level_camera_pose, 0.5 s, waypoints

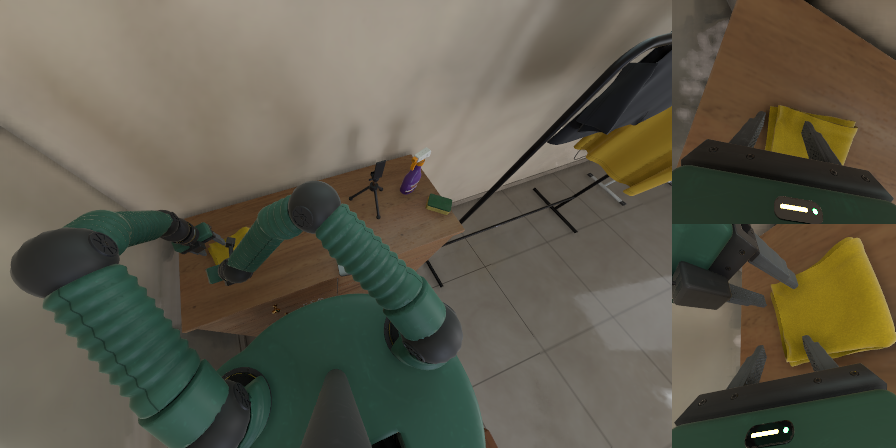R -396 775 233, -57 79 22, 77 42 48, 63. L -454 782 325, 0 99 16, 85 -8 53, 64. Base. Head -20 62. Camera 826, 0 88 48, 100 0 0
R401694308443579522577542548063 L387695331500599516585492553064 B500500500 E500500

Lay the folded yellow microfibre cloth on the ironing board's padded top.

R403681309440577520575546547070 L388682332495599513585497553066
